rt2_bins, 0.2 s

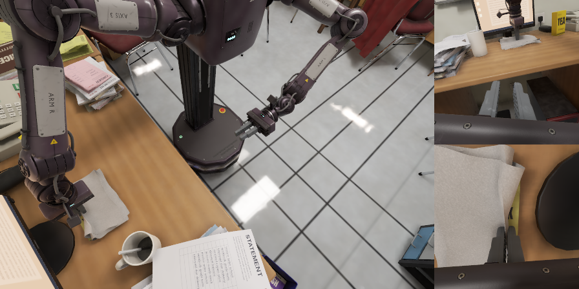R 237 -725 29, 1 -18 -98, 10 -98 18, 3. L 359 -158 80, -9 -99 -14, -96 12 -26, 19. Camera 577 -499 712, -33 34 -88, 64 77 6

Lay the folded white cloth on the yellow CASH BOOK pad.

0 128 128 129 128 126 128 173 128 128 128 128 128 128 210
